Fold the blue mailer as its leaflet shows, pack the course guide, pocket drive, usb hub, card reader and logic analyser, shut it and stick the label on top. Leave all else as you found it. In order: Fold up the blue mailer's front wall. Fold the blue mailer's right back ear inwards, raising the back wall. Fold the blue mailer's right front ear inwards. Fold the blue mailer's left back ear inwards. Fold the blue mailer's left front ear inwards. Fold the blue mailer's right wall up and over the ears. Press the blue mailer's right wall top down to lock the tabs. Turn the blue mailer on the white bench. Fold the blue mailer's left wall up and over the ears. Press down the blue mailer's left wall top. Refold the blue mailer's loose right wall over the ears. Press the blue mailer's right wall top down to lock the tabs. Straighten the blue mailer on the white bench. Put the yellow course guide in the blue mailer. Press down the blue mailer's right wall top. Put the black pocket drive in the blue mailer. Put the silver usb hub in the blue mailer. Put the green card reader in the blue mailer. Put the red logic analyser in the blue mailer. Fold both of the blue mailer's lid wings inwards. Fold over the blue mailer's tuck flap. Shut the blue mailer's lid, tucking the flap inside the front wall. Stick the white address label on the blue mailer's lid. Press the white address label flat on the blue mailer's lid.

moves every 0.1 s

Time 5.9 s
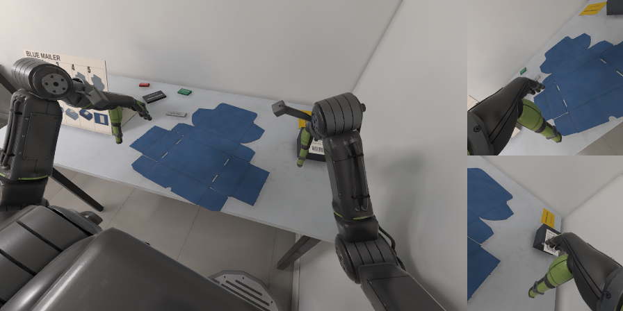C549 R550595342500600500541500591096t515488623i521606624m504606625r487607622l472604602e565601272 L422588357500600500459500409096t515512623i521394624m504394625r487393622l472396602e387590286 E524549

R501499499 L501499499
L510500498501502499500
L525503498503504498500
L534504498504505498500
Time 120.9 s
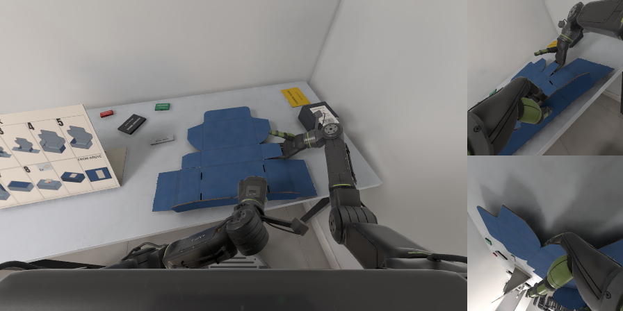C554 R531633363401491507492599514096t515488623i521596627m504606625r488606622l471605602e570613279 L518631306514597520490522403000t516460624i520448625m504450625r488452621l473451609e442625256 E500555

R508499498i500499500l499502498 L501508499499500504500
R508498498500498500500i500501499l499502498 L501507499499500505500
R508498499500498500500 L501507499499500505500i499522488r501506497
R508498499500498500500l500502498 L501507499499500504500
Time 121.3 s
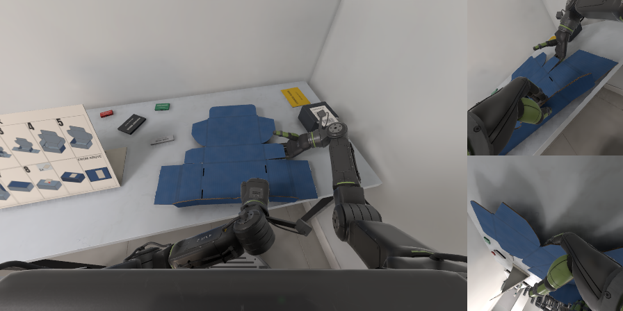C554 R534633363401491504492599514096t515488623i521597626m504606625r488606622l471604602e573612281 L518634306508598519489520403000t515461624i520448625m504449625r487452621l473451609e444625256 E500555

R508498499500498500500i499498501 L500508499499500504500
R506498499i499497501 L500506498499500504500i499521489r502507496
Ri499498501
Ri500500499 L499500499
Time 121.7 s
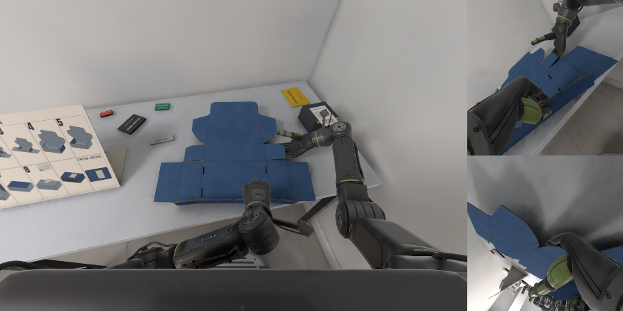C554 R537633362400491502491599514096t515488623i520596627m504606625r488606622l472604603e574611282 L518637305502598517488517402000t515461624i521448625m504449625r487452621l473451609e446625256 E500555

Rl499502499
Ri500501499
R499499499i500499501
Ri500497502
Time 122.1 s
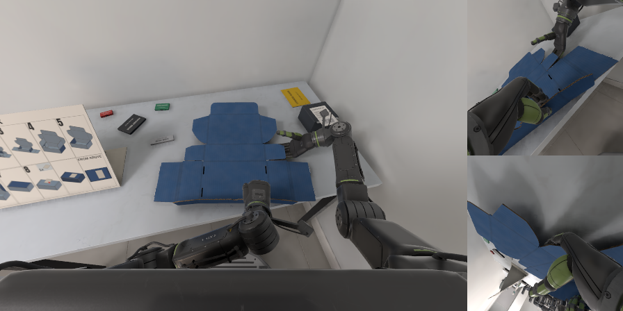C554 R537633362400491502491599514096t515488623i520598626m504606625r488606622l471606602e574611282 L518637306503598517488518402000t515461624i521448625m504449625r487452621l473451609e446625256 E500555

Rl500499500
Ri501498500
Ri501501499 Lm501504498r502508496
Ri500504498l501498501
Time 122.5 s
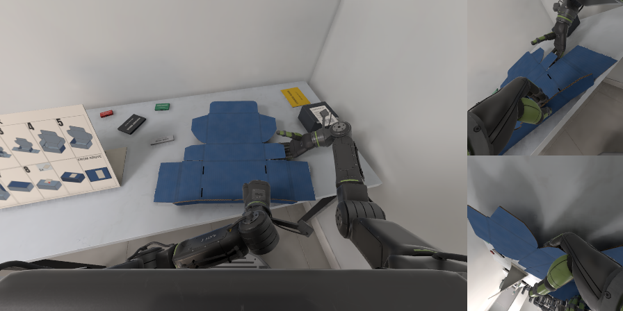C554 R537633362400491502491599514096t515488623i521594628m504606625r488606622l472604602e574611282 L518637305502598517488517402000t515461624i521448625m504449625r488452621l473451609e446625256 E500555

Ri500508497
Ri500509497 Lt499472487m500502499r502508495
Ri500510497
Ri500510496
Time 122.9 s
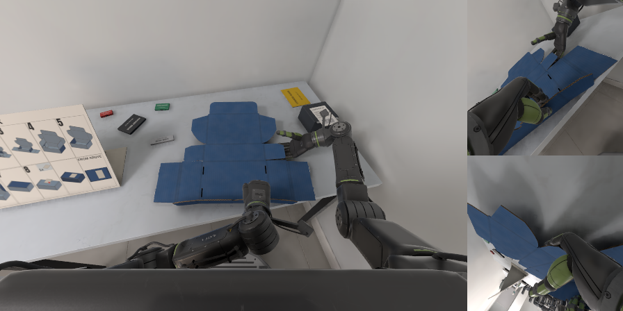C554 R537633362400491502491599514096t515488623i521600626m504606625r488606622l473602603e574611282 L518637305502598517488517402000t515461624i521449625m505449625r489452621l473451609e446625256 E500555

Ri500509497 Lr500507496
hold
hold
Lm500503499r502508495
